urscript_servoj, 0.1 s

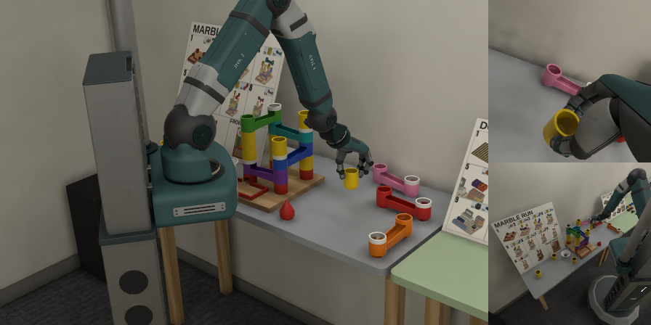R joints -25 35 126 -19 16, 503 234 92, -3 17 -98, 98 21 0, 35, tips 15 22 124, 21 72 125, 4 71 125. Torso joints 605. Base. Camera -5 -1346 855, 12 91 -40, 99 -16 -6
servoj([-0.4378, 0.6140, 2.1925, -0.3327, 0.2833])
rq_move(162)
set_thumb([0.015, 0.022, 0.124])
set_index([0.021, 0.072, 0.125])
set_middle([0.004, 0.071, 0.125])
set_torso([0.605])
set_base([0.000, 0.000, 0.0000])

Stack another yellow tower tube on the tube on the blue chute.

servoj([-0.4956, 0.4788, 2.2558, -0.2605, 0.2876])
rq_move(201)
set_thumb([0.016, 0.034, 0.121])
set_index([0.020, 0.062, 0.123])
set_middle([0.004, 0.067, 0.124])
set_base([0.000, 0.000, 0.0003])
